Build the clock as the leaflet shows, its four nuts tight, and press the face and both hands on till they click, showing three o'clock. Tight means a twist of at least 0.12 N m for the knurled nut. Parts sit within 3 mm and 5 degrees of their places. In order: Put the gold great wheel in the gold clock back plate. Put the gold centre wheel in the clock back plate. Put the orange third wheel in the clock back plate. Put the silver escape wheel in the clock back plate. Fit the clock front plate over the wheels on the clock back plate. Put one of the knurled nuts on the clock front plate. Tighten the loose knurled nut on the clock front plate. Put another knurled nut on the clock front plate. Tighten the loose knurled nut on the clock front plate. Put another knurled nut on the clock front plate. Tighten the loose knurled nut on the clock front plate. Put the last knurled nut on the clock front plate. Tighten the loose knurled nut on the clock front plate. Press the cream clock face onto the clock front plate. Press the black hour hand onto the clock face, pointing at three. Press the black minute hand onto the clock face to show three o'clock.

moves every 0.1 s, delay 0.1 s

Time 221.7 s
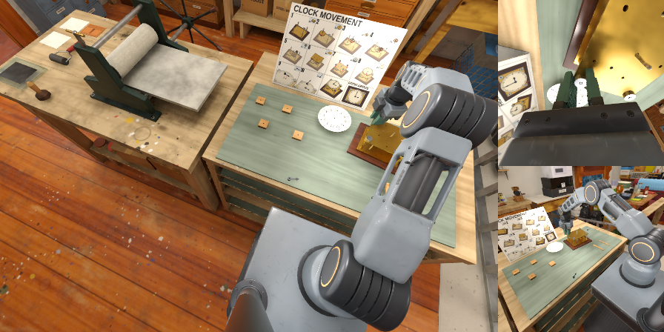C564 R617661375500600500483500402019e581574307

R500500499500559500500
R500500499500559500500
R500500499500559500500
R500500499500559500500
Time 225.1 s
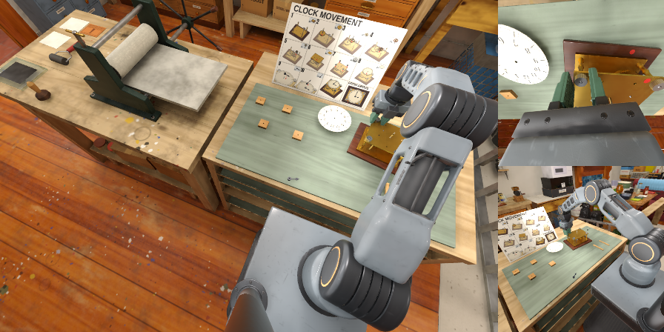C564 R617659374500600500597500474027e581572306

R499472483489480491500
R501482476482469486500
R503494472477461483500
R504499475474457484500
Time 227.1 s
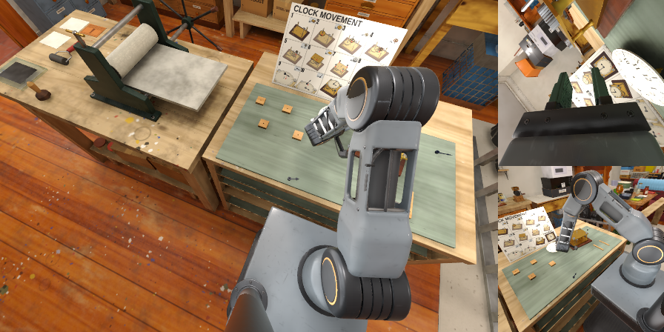C564 R589658373576530557460591505034e550566310

R462532502483472487500
R476529501490482492500
R489522500495492497500
R497512500
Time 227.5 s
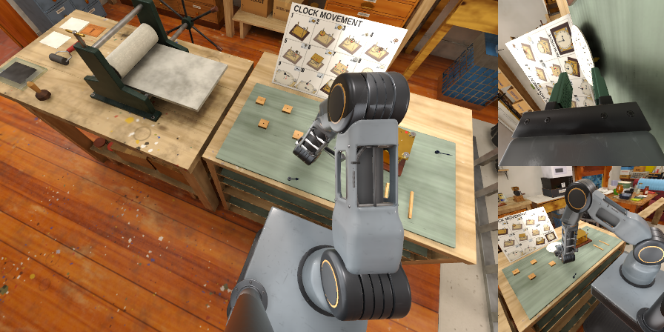C564 R575671374558534574479594473034e547573314

R499503500500499500500
R500500500
hold
hold
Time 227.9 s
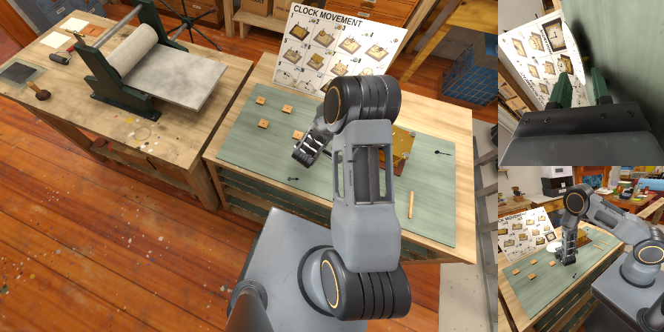C564 R575673374557534575480594472034e547574315

hold
R506501506
R510502512501501500500
R511502514
R510499512501500500491
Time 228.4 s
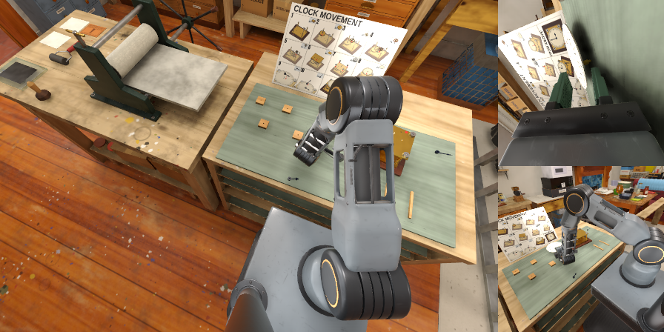C564 R577674377558534575480594473034e549575316

R505496507502500499500
R501494502504500497482
R500494500505500496500
R500495500506500496487
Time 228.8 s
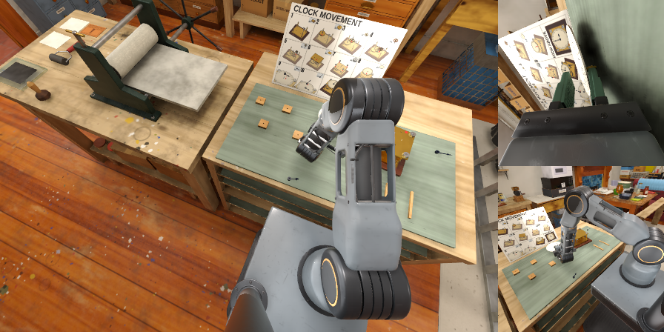C564 R580672380558529576483596477017e550576316

R500496501506500496500
R501496501505500496500
R501498501503500497500
hold
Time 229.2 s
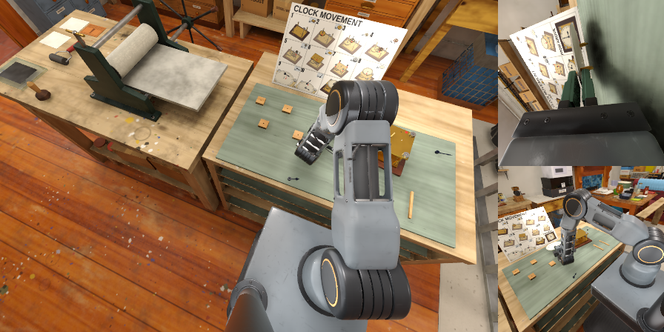C564 R580670380560519578488598485008e549579317

hold
R500499500500500500492
hold
hold
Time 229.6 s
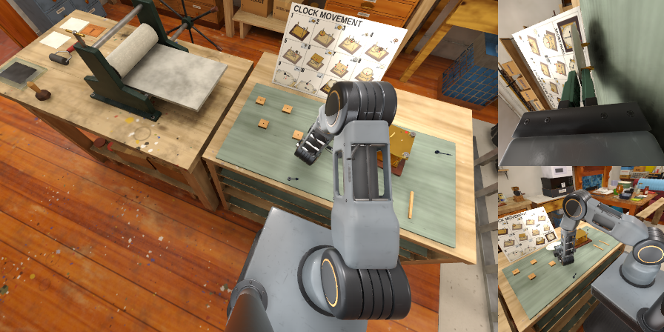C564 R580670380560519578489598485008e549579317

hold
hold
hold
R500498500
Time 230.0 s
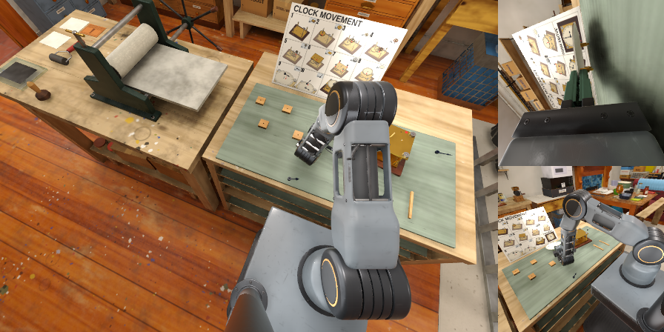C564 R580670380560519578489598485002e549579317

R500493500
R500488500
R500486500
R500486500
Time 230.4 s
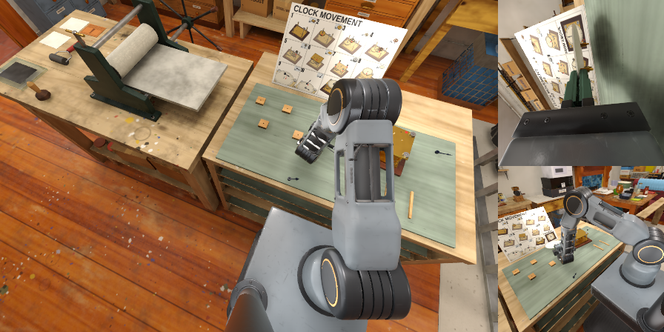C564 R580667380560519578489598485002e549576316

R500491500
hold
hold
R503492498502500499500
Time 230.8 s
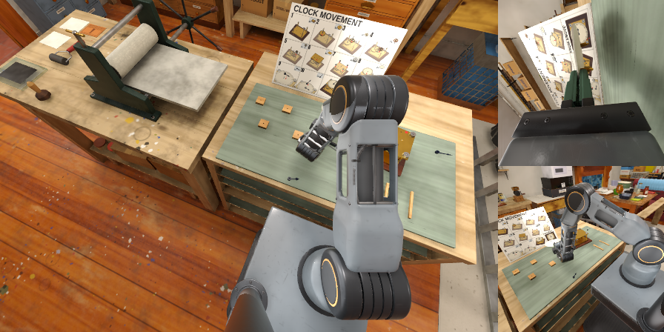C564 R580664380560519578489598485002e549573315

R507483495503500498500
R518478488503502497500
R530477481503504497500
R539479474504504497500
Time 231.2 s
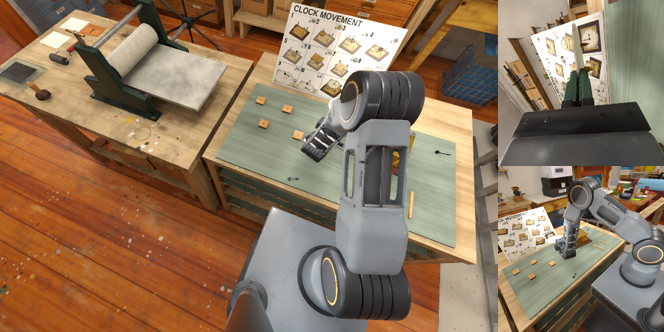C564 R588655375563514577492599489002e554567311

R543482468504505497500
R543485463504505497500
R541488460503505497500
R536494460504505497500
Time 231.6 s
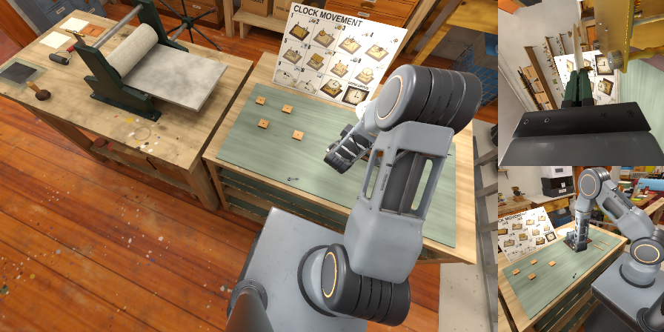C564 R606648359568507573495600494002e566562305

R530499463504504497500
R519508474504503497500
R509514487504502497500
R503511496
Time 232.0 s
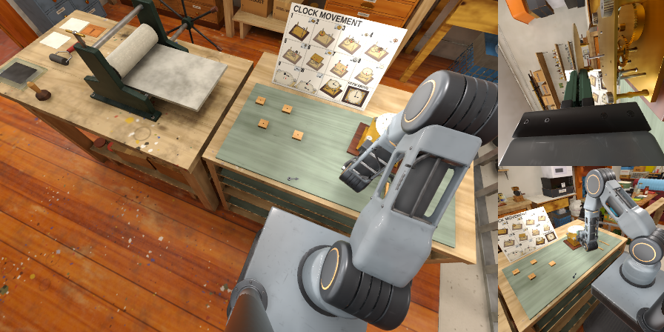C564 R615651347571500570500600500002e576567305

hold
hold
hold
R501504500500500499500
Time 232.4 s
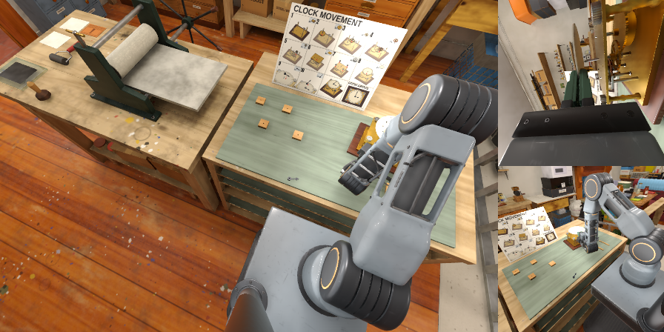C564 R615652347572500570500600500002e576568305

R501507500500500498500
R501508501
R501508501
R500507500500500500500
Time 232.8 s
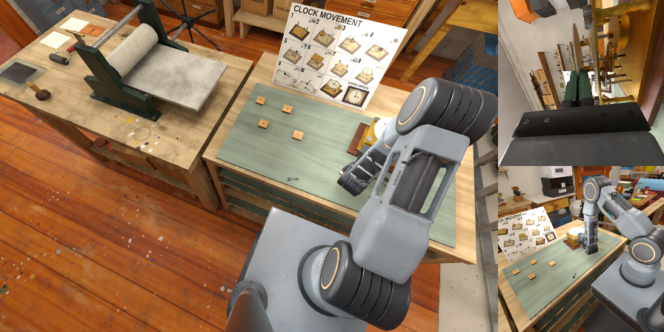C564 R616656347572499570502600500002e577571308

R500506499499500501500
R500505500498500502500
R500504500
R500504500498500502500
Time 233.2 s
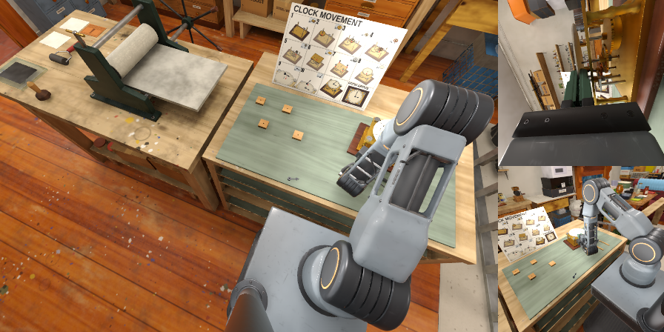C564 R616657347572500570501600500002e578573308

hold
hold
R500502500500500500500
R500501500501500499500
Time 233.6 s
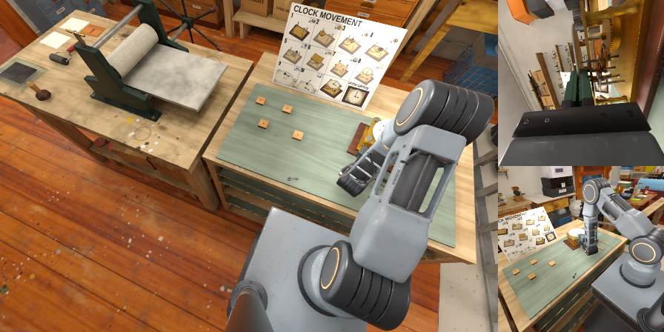C564 R616657347572500570500600499002e578572308

R500500501501500499500
hold
R500499501
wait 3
R500500500500500500515
R500500500500500500506
hold
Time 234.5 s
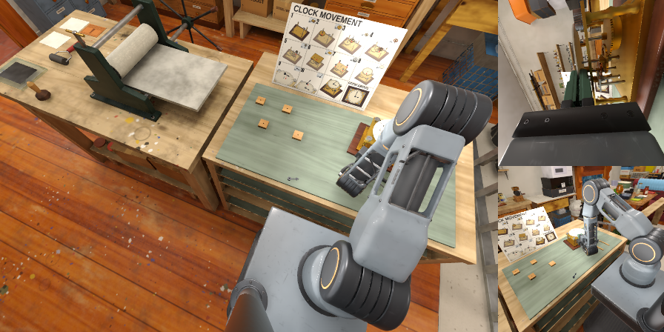C564 R616657347572499570501600500002e578573308

hold
R499500500
R495500495
R490500489499501499521
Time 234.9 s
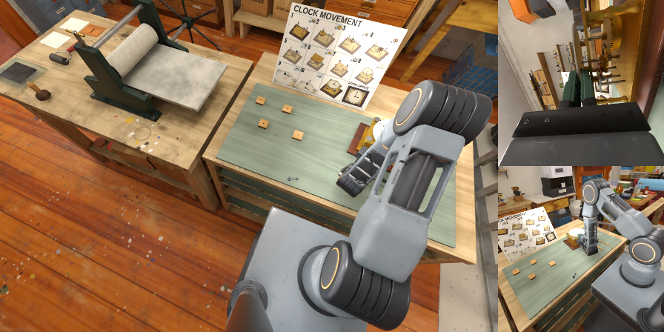C564 R615657347572499570501600500006e577573308

R491498484494505497500
R495496482488509494500
R502497478477516490500
R507500473467523489500
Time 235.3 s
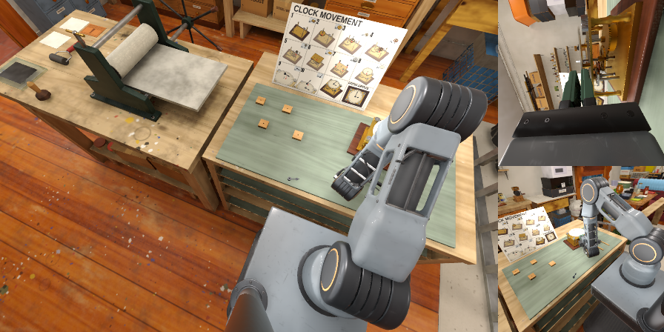C564 R612656340579503562507599485010e571569308

R504503468462525493500
R498506465460524499500
R489509464460522505500
R481512464462520511500
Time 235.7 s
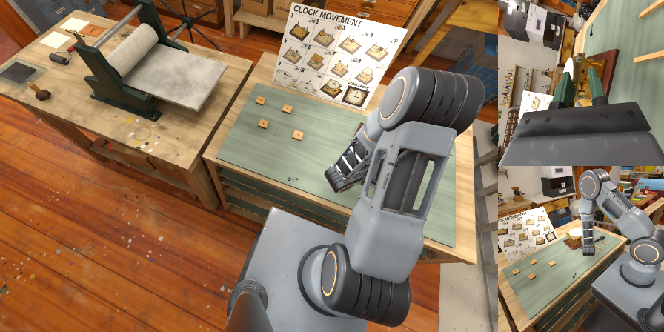C564 R613658325595522523499573432027e562562306

R471514467465516518500
R462516471468512524500
R454519477473508528500
R447520484478504531500
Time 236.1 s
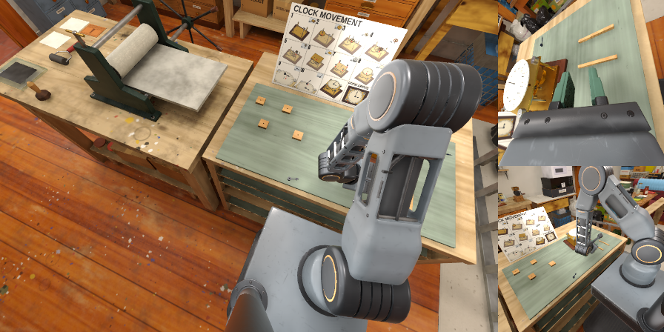C564 R599664312585551484468526409027e553555301

R442518491484500534500
R439516498489497535500
R439513506495494533500
R439510512500492532500
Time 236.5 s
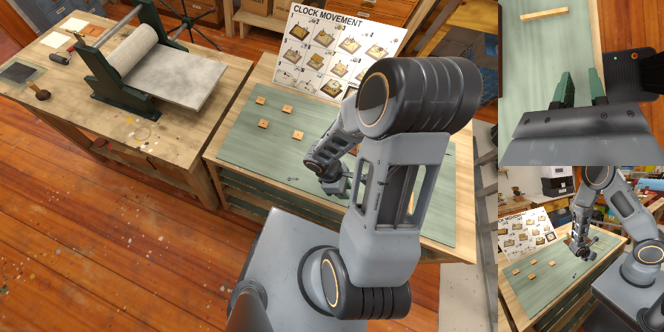C564 R573672309553580471467488406027e546550296

R439507518504490531500
R441503523508489528500
R446500525511488524500
R453498525512489520500
